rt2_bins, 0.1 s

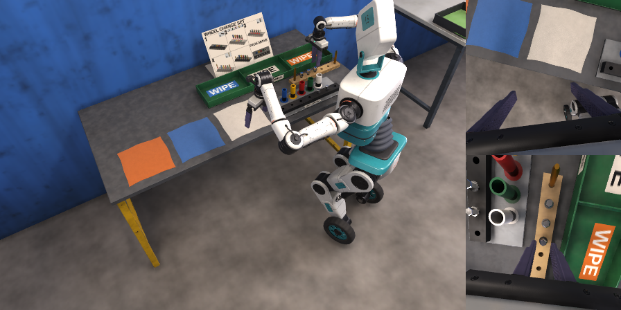R 487 -264 910, 0 0 -100, 93 -38 0, 33. L 414 410 1020, 21 0 -98, 0 -100 0, 128. Base. Camera -424 1416 2264, 47 -46 -76, -76 -64 -8

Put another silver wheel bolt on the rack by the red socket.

0 128 128 126 128 128 128 189 128 128 128 128 128 128 0 128 128 128
